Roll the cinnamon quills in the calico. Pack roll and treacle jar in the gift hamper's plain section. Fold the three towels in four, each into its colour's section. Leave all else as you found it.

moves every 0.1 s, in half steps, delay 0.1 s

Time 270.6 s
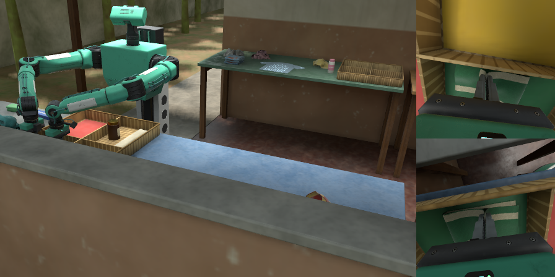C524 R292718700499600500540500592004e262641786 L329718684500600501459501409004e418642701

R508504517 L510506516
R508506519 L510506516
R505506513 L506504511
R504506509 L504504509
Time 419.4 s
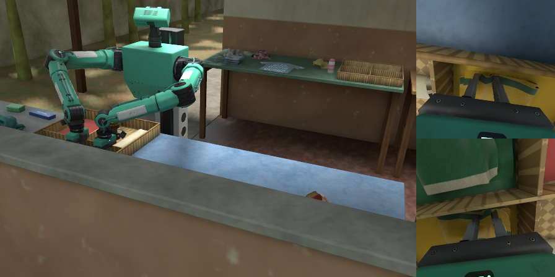C524 R351722682499600497540503592030e311625757 L387722666499600496459496409031e476642685

R504502509 L504504507
R504502507500500500506 L504504507500500500505
R504502507 L504504509500500498500
R502502510500500500506 L504504509502500498506
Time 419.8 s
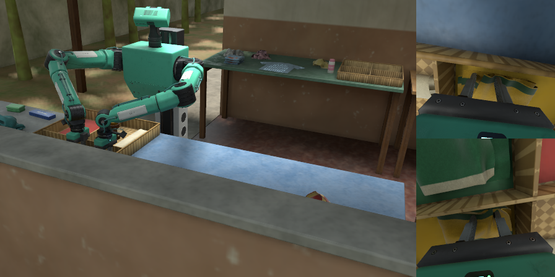C524 R351722683499600498540502592040e311624757 L387722667499600496459496409040e476642685

R502502510 L504504509
hold
hold
R501502504
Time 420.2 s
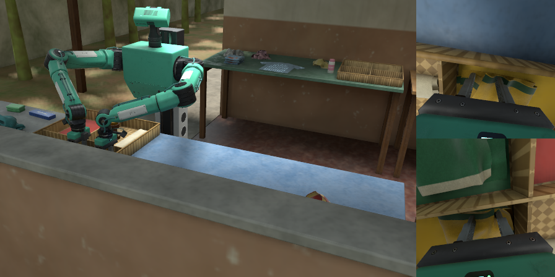C524 R352722684500600498540502592046e310624757 L388722668499600497459497409046e476642685

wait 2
R501504504502500500500
R501504504504500499500 L503506503502500500500
hold
R500506502
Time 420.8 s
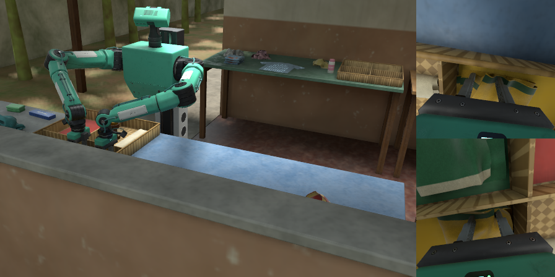C524 R352722684500600500540500592046e311625757 L388722668499600498459498409046e477642685

hold
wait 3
R500504502502500500500 L500506502502500498500
R500504502504500499500 L500506502505500497500
R500506502504500499500
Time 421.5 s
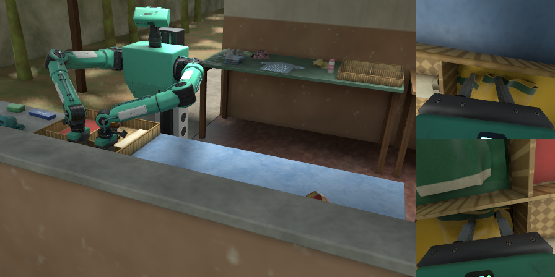C524 R352722684500600501540499592046e311626757 L388722669500600499459499409046e476642685

hold
hold
hold
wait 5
R500504500500500500505 L502506502500500500505
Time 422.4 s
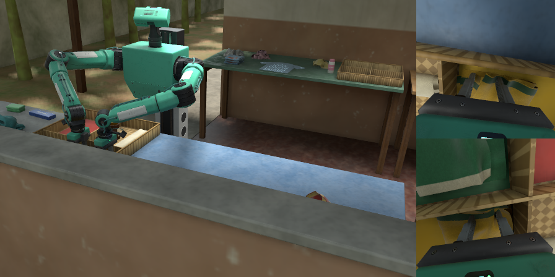C524 R352722684501600502539498592046e311626756 L388722669500600500459500409046e476642685

R498504498 L500506500
R497504497500500500510 L499506496502500500505
R497504495 L499506494
R497504495500500500505 L499506496500498498505
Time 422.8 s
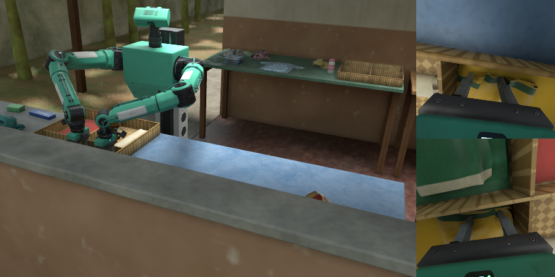C524 R352722684501600502539498592056e311626756 L387722668500600500459500409055e476643685

R497504495 L499506496
R497506495500500500505 L499506494500500500504
R497506495 L499506494
R497504497 L499506496
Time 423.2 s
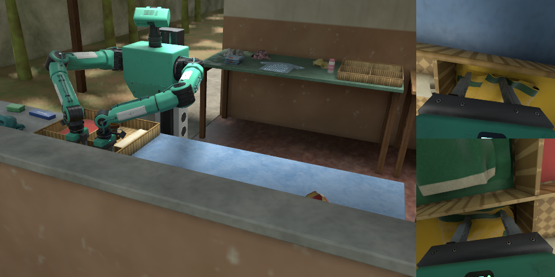C524 R351723682501600502539498592065e312627756 L387722667500600499459499409063e475643685

hold
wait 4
L500504502
L500504502498500500500
hold
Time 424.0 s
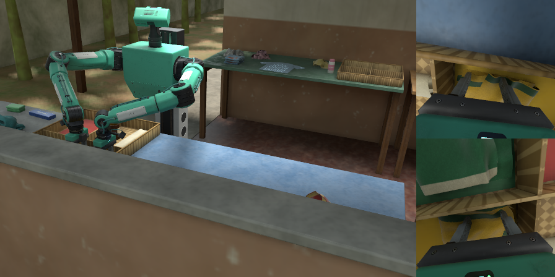C524 R351723682501600502539498592065e312627756 L387722666500600499460499409063e475643685

L502502502498500500496
L503502503
L503504505500500500493
L501504506
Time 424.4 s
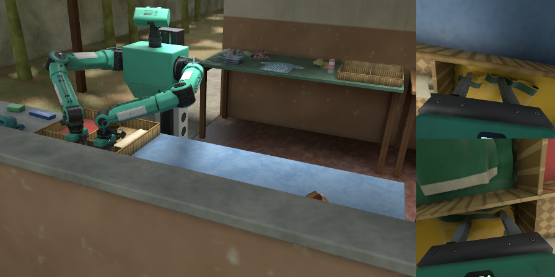C524 R351723682501600502539498592065e312627756 L387722667499600498459498409055e476643685

L502502508500500500495
L504502507
L504504507500500498495
L504504507
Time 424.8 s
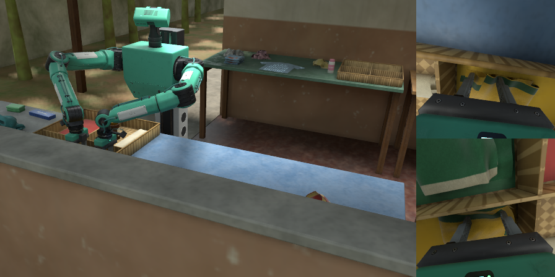C524 R351722682501600502539498592065e312627756 L388722668499600498459498409045e476643685

L501504506500500500500
hold
hold
hold
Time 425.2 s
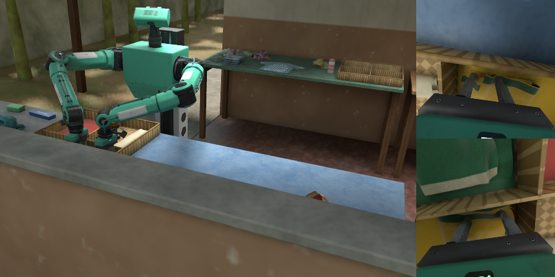C524 R351723682501600502539498592065e312627756 L388722668499600498460498409045e476642685

L501504504500500500504
hold
L500502502
L500502498
L499504496500500500508
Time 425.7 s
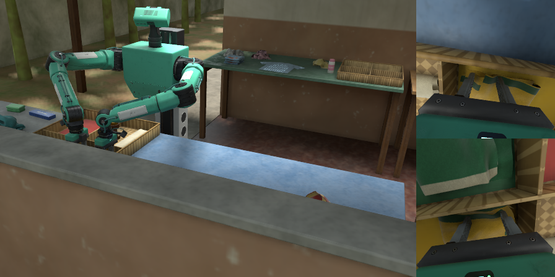C524 R351723682501600502539498592065e312627756 L388722668499600498459498409049e476643685

L497502495
L497502497500500500505
L497504497
L499504496
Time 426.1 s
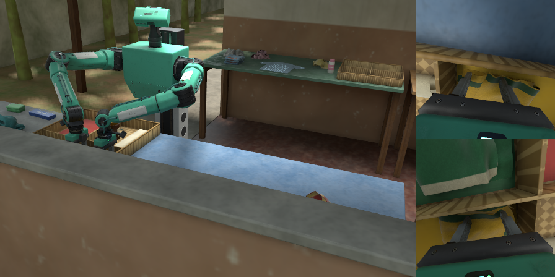C524 R351722682501600502539498592065e312627756 L387722667499600498460498409062e476643685

hold
hold
hold
L500494500500500500500
L498490500502500498497
